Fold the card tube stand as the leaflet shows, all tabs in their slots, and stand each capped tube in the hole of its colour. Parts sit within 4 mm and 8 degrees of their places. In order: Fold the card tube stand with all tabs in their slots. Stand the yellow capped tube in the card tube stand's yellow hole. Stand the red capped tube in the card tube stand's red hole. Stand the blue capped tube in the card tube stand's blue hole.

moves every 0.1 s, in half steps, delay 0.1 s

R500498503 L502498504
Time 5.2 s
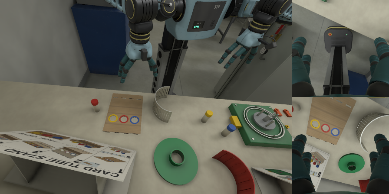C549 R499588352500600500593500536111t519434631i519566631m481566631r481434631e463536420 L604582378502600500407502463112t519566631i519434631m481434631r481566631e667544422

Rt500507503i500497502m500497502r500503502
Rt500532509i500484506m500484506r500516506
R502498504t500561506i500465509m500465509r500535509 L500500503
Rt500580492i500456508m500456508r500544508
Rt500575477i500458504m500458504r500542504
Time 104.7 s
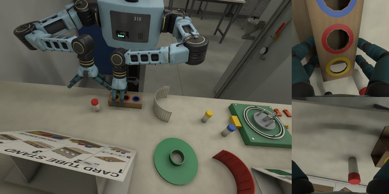C549 R441632372494599489600506506111t518405613i519595613m481594613r481406613e373587406 L478639360499597476495476403063t518531629i519452631m481451632r481536631e553570374

L502500504t500501501i500501500m500501500
L502498507t500499500i500500501m500500499
L504496508t500502500i500498500m500498500r500502500
L504494508t500503499i500495500m500495500r500505500
Lt500517501i500490500m500489501r500513500
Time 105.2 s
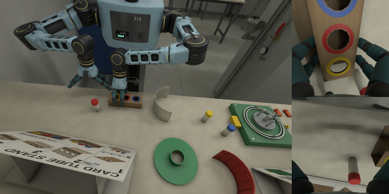C549 R441632372494599489600506506111t518405613i519595613m481594613r481406613e373587406 L478639361499597476495476403066t518532630i519451631m481451631r481536631e553570374

Lt500519501i500489500m500489500r500515500
Lt500515501i500495500m500495500
Li500503500m500502499
Li500507501m500507500
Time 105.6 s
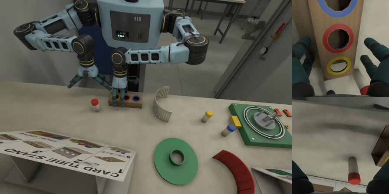C549 R441632372494599489600506506111t518405613i519595613m481594613r481406613e373587406 L478638361499597475495475403090t518548631i519442631m481441632r481548631e553570374

Li500506500
Rt500514509i500487509m500487509r500513509 L502486504502500501500i500503500m500504500
L502462504506498499500
Ri500487508r500513508 L505434504510498501500
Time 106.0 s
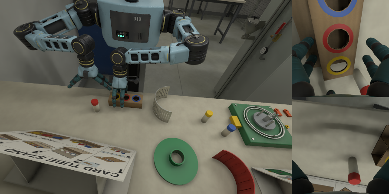C549 R441632372494599489600506506111t518407614i519593614m481593614r481407614e373587406 L478638361499597476495476403088t518552631i519448631m481447631r481552631e553570374

Rt500511507i500489507m500489506r500511507 L512408502516496500500
R501492498500498500500t500512508i500489507m500490506r500510507 L528398497521496500500
R505482494501496498500t500512508i500489507m500491506r500512508 L552402494525494498500e547462513
R507468485504492495500t500512506i500487507m500487507r500514507e505484488 L578422487524494499500
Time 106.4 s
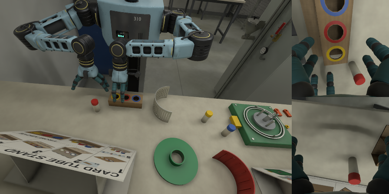C549 R440632372494599489600506506111t518422624i519580623m481580623r481421623e373587406 L479628361499598481496481402088t518552631i519448631m481448631r481552631e556565374

R511458475506488492500t500513503i500487505m500488506r500515505 L598448483521492500500t500500501
R513456469506486492500t500512501i500488503m500487504r500514502 L612470479516492500500
R515464463508486494500t500512500i500490501m500489502r500512501 L622484479514492499500
R518474460508486494500t500511500i500487501m500487501r500512500 L626492477511492499500
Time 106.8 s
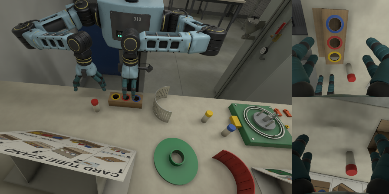C549 R441627369498600491599503511111t518438631i519566630m481567630r481436631e374585404 L491616359499600493500493400088t518552631i519448631m481448631r481552631e568562378

R522482455505486497500t500512500i500488500m500488500r500511500 L626496475511492499500
R523488454506486499500t500512500i500488500m500489500r500511500 L624500473508490499500
R524490452504486501500t500512500i500489500m500490500r500511500 L621500471504490498500
R525492451504486501500t500512500i500489500m500489500r500511500 L621500471501492498500
